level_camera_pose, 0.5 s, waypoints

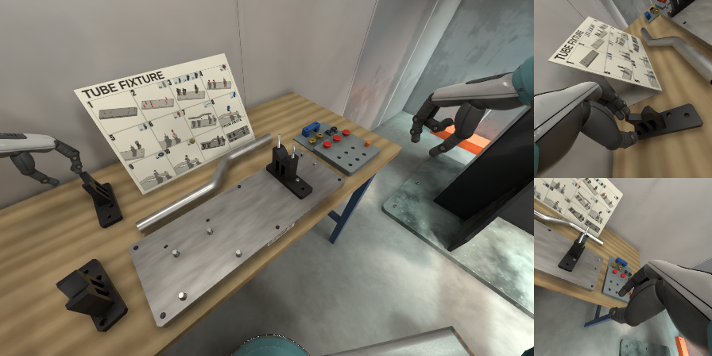R 299 238 301, -1 100 0, -34 0 94, 14, tips 15 26 124, 15 68 126, 6 44 74. L -497 362 337, 0 100 1, -49 1 -87, 33, tips 15 -23 124, 24 -70 125, 7 -70 125. Base. Camera 1336, 0 75 67, 100 0 0
R575560325499600500466500594014t500500500i500500500m500500500 L376591334500600501451501413033t500500500i500500500m500500500 B500500500

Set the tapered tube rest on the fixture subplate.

L377592334500600500423500436033
